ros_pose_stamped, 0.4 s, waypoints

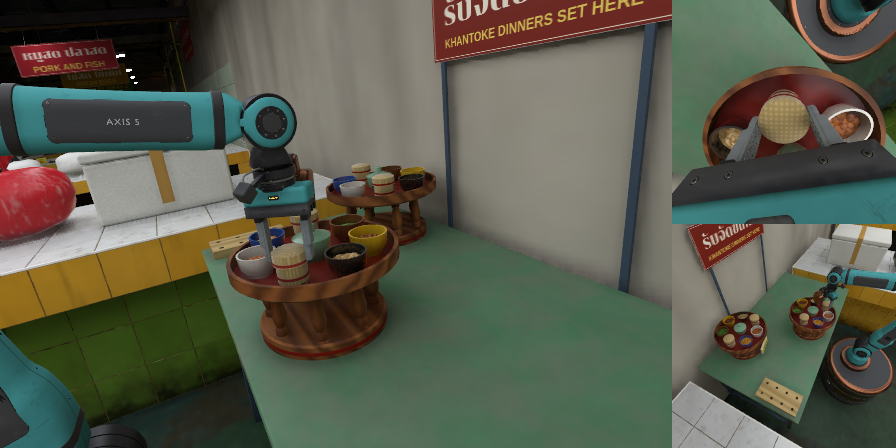R 444 -43 209, 0 0 -100, -77 64 0, 63. Base. Camera 233 -664 465, 42 85 -31, 87 -48 -13
pose: {position: {x: 0.4445, y: -0.0432, z: 0.2088}, orientation: {x: -0.422, y: 0.907, z: 0.001, w: 0.001}}
gripper: {position: 0.0628}
base: {forward: 0.0000, left: 0.0000, turn_left: 0.000}

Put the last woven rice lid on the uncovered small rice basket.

pose: {position: {x: 0.4443, y: -0.0428, z: 0.2088}, orientation: {x: -0.422, y: 0.906, z: 0.000, w: 0.002}}
gripper: {position: 0.0768}
base: {forward: 0.0000, left: -0.0001, turn_left: 0.000}
